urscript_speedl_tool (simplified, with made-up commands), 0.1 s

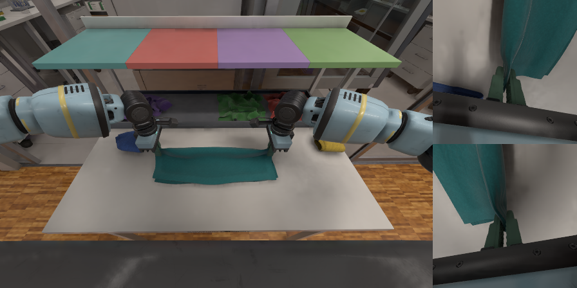R 204 478 343, 0 100 0, 0 0 100, 7. L -219 477 342, 0 100 0, 0 0 -100, 7. Base. Head 0 52. Camera 1334, 0 78 62, 100 0 0

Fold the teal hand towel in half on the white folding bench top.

right: speedl(in_tool([0.000, 0.011, 0.057, 0.06, 0.00, 0.00]), a=5)
right: rq_move(244)
left: speedl(in_tool([0.004, -0.011, 0.057, -0.07, 0.00, 0.00]), a=5)
left: rq_move(245)
set_base([0.000, 0.000, 0.00])
set_head([0.00, 0.00])
